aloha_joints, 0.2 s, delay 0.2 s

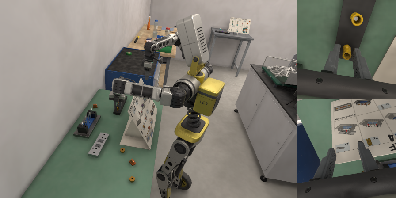R joints 120 15 -98 99 -61 86 -124, 366 4 302, 0 0 -100, -42 91 0, 44. L joints 92 25 -118 77 -82 64 -15, 511 142 47, 0 0 -100, -90 -43 0, 25. Torso joints 484. Base. Camera -248 1038 910, 41 -73 -55, -83 -54 9
[1.606, 0.430, -2.057, 1.346, -1.423, 1.117, -0.254, 0.23, 2.099, 0.254, -1.713, 1.728, -1.065, 1.496, -2.161, 0.40, 0.484, 0.000, 0.000, 0.000]

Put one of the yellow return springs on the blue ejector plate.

[1.612, 0.432, -2.054, 1.351, -1.421, 1.122, -0.254, 0.01, 2.099, 0.254, -1.713, 1.728, -1.065, 1.496, -2.161, 0.40, 0.484, 0.000, 0.000, 0.000]
